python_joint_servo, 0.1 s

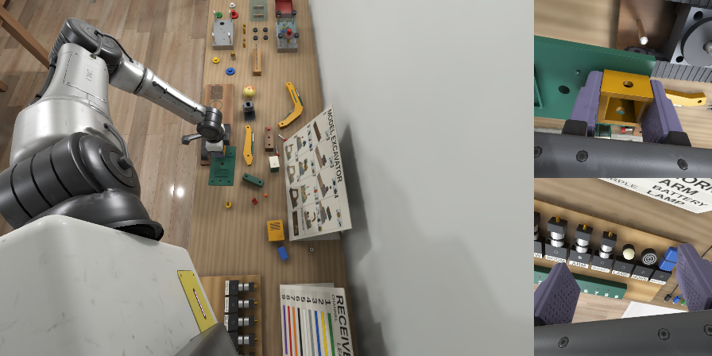R joints -57 2 0 142 0 -86 1, 60 -239 210, -2 -1 -100, 2 -100 1, 94. L joints 7 77 -64 99 58 -39 2, 243 511 130, 0 0 -100, 51 86 0, 39. Torso joints 614. Base. Head 61 69. Camera 187 49 938, 18 31 -93, 87 -49 0
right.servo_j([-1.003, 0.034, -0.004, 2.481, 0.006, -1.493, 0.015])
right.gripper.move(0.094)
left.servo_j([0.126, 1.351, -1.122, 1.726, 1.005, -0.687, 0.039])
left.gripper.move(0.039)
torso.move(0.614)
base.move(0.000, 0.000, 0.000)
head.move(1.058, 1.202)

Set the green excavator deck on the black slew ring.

right.servo_j([-1.003, 0.034, -0.005, 2.481, 0.004, -1.493, 0.015])
left.servo_j([0.148, 1.390, -1.114, 1.586, 1.244, -0.637, -0.207])
left.gripper.move(0.027)
head.move(1.055, 1.201)
